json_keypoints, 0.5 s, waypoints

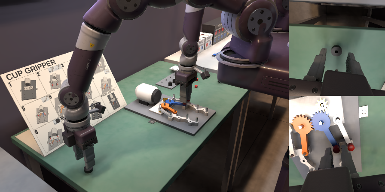R 309 25 63, 0 0 -100, 0 -100 0, 21. L 375 514 54, 0 0 -100, 99 -14 0, 44. Base. Camera -127 858 571, 54 -69 -47, -79 -61 -2
{"right": {"points": [308.7, 25.0, 183.0, 309.2, 45.7, 63.0, 309.1, 5.0, 62.9]}, "left": {"points": [375.6, 514.8, 174.2, 406.7, 509.9, 54.1, 343.4, 518.9, 54.4]}, "base": [0.0, 0.0, 0.000]}

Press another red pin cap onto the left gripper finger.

{"right": {"points": [332.6, -43.7, 209.2, 333.0, -15.1, 89.3, 332.7, -71.3, 89.1]}, "left": {"points": [375.1, 514.6, 174.7, 406.6, 509.6, 54.7, 343.3, 518.9, 54.7]}, "base": [0.1, -0.1, 0.000]}
